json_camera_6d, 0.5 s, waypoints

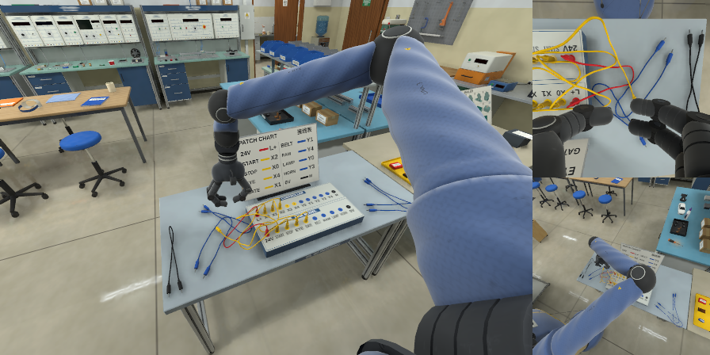R -135 91 807, -5 84 54, -96 11 -27, 20, tips 0 -22 158, 15 21 160, -15 21 160. Base. Head -23 38. Camera 755, 0 -78 -62
{"arm": {"position": [-0.135, 0.091, 0.807], "rotation": [0.290, 0.530, -0.797, -0.955, 0.115, -0.272], "gripper": 0.020, "thumb": [0.000, -0.022, 0.158], "index": [0.015, 0.021, 0.160], "middle": [-0.015, 0.021, 0.160]}, "base": [0.000, 0.000, 0.000], "head": [-0.401, 0.665]}

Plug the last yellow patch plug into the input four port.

{"arm": {"position": [-0.195, 0.174, 0.874], "rotation": [0.644, 0.595, -0.481, -0.742, 0.332, -0.583], "gripper": 0.021, "thumb": [0.000, -0.022, 0.158], "index": [0.015, 0.022, 0.160], "middle": [-0.015, 0.021, 0.160]}, "base": [0.000, 0.000, 0.000], "head": [-0.404, 0.665]}
